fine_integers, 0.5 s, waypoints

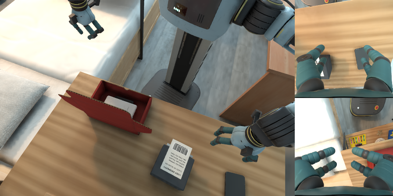R 381 -310 165, 0 -1 -100, 0 100 -1, 32, tips 19 -25 109, 19 24 109, -19 24 109, -19 -24 109. L 441 383 137, -1 -1 -100, -14 99 -1, 92, tips 19 55 131, 19 -54 131, -19 -55 132, -19 54 132. Base. Camera 710 208 699, -39 -24 -89, -59 81 4
38064,-31019,16513,8,-31385,102,3200,1860,-2453,10893,1857,2367,10870,-1857,2372,10889,-1857,-2432,10939,44103,38289,13655,2132,-31214,98,9225,1853,5465,13110,1857,-5380,13146,-1857,-5469,13155,-1857,5401,13151,0,0,0

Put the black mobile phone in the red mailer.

38064,-31002,16517,8,-31376,92,3231,1859,-2460,10895,1857,2333,10802,-1857,2337,10821,-1857,-2430,10928,51716,47397,9121,5061,-31024,-48,9280,1853,5488,13105,1857,-5420,13139,-1857,-5510,13147,-1857,5443,13144,5,-6,-3
